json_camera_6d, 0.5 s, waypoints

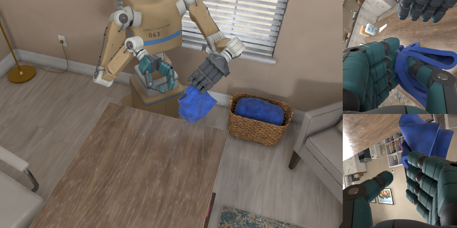R -28 -141 1617, 60 79 -9, 78 -56 26, 26, tips 0 -27 180, 43 25 183, 14 25 183, -14 25 183, -43 25 183. L 127 -146 1584, -71 70 -7, -9 1 100, 6, tips 0 21 180, 43 -11 183, 14 -11 183, -14 -11 183, -43 -11 183. Camera 2145, 0 -68 -73
{"right": {"position": [-0.028, -0.141, 1.617], "rotation": [-0.154, 0.230, 0.961, 0.785, -0.562, 0.260], "gripper": 0.026, "thumb": [0.000, -0.027, 0.180], "index": [0.043, 0.025, 0.183], "middle": [0.014, 0.025, 0.183], "ring": [-0.014, 0.025, 0.183], "little": [-0.043, 0.025, 0.183]}, "left": {"position": [0.127, -0.146, 1.584], "rotation": [-0.700, -0.713, -0.052, -0.087, 0.013, 0.996], "gripper": 0.006, "thumb": [0.000, 0.021, 0.180], "index": [0.043, -0.011, 0.183], "middle": [0.014, -0.011, 0.183], "ring": [-0.014, -0.011, 0.183], "little": [-0.043, -0.011, 0.183]}}

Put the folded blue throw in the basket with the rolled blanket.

{"right": {"position": [-0.019, -0.142, 1.619], "rotation": [-0.408, 0.387, 0.827, 0.699, -0.450, 0.556], "gripper": 0.027, "thumb": [0.000, -0.028, 0.180], "index": [0.043, 0.025, 0.183], "middle": [0.014, 0.025, 0.183], "ring": [-0.014, 0.025, 0.183], "little": [-0.043, 0.025, 0.183]}, "left": {"position": [0.127, -0.146, 1.584], "rotation": [-0.699, -0.713, -0.051, -0.086, 0.013, 0.996], "gripper": 0.001, "thumb": [0.000, 0.007, 0.175], "index": [0.043, -0.005, 0.181], "middle": [0.014, -0.005, 0.181], "ring": [-0.014, -0.005, 0.181], "little": [-0.043, -0.005, 0.181]}}
